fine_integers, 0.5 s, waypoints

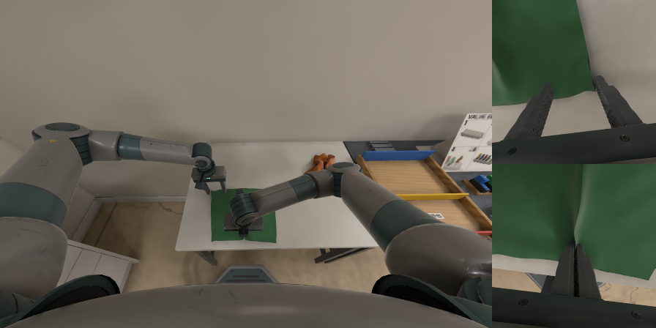R 318 10 7, 0 1 -100, 2 -100 -1, 3. L 502 139 30, 1 -6 -100, -2 100 -6, 66. Base. Head 0 52. Camera 130 2 715, 61 0 -79, 0 -100 0
31776,1032,673,-31330,-245,-5,259,50164,13905,2989,-372,31339,-924,6618,0,0,0,-11,9072

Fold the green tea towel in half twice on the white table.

31770,837,103,-31369,-238,8,0,50484,7146,5030,-361,31377,-95,6618,5,4,0,1,9071
